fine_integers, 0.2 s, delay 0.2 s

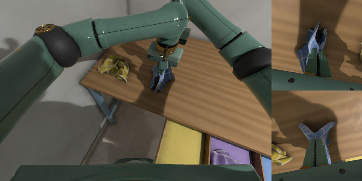R 594 -151 931, -9 4 -99, -44 -90 0, 2. L 500 -107 923, 10 -5 -99, 44 90 -1, 3. Base. Head 0 57. Camera 172 0 1275, 54 0 -84, 0 -100 0
59443,-15128,93132,-30362,6966,1559,189,50021,-10701,92320,6840,29581,-462,278,0,0,0,-16,9964

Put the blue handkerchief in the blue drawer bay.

56960,-14555,96362,-29578,9229,1732,152,48409,-8656,95541,8989,28933,-555,91,10,12,0,-21,9967
